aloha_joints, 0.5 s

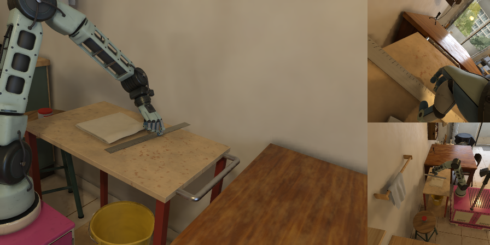R joints -26 19 -42 119 -35 47 108, 738 -259 812, 0 -1 -100, -13 -99 1, 30, tips 13 10 91, 13 69 91, 5 37 63, -8 34 56, -18 32 50. Camera -99 -902 1304, 79 48 -38, 55 -83 10
[-0.454, 0.332, -0.733, 2.085, -0.604, 0.820, 1.882, 0.37, 0.013, 0.010, 0.091, 0.013, 0.069, 0.091, 0.005, 0.037, 0.063, -0.008, 0.034, 0.056, -0.018, 0.032, 0.050]

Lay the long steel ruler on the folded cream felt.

[-0.450, 0.348, -0.731, 2.095, -0.603, 0.798, 1.893, 0.37, 0.012, 0.010, 0.091, 0.013, 0.070, 0.091, 0.005, 0.037, 0.063, -0.008, 0.034, 0.056, -0.018, 0.032, 0.050]
